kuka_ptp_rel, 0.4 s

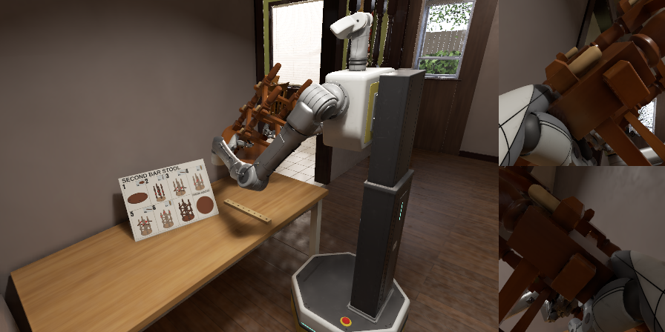R joints 36 42 -55 63 -8 67 105, 619 -145 916, -33 89 -30, 62 45 64, 0, tips 17 39 133, 21 39 95, 6 36 80, -9 25 82. L joints 30 21 -16 81 120 -61 -34, 618 2 916, -33 -89 -31, -63 45 -64, 0, tips 16 -34 134, 23 -38 117, 5 -35 81, -9 -25 83. Torso joints 725. Base. Camera -406 1129 1411, 63 -68 -39, -75 -67 -4

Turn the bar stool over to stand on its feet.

R: PTP_REL {A1 0.89, A2 -0.85, A3 0.77, A4 -0.49, A5 -0.58, A6 0.13, A7 -2.80}
R: SET_index({index_x -0.1, index_y 0.8, index_z -1.1})
L: PTP_REL {A1 0.86, A2 0.11, A3 1.39, A4 -0.56, A5 0.09, A6 -1.55, A7 -3.34}
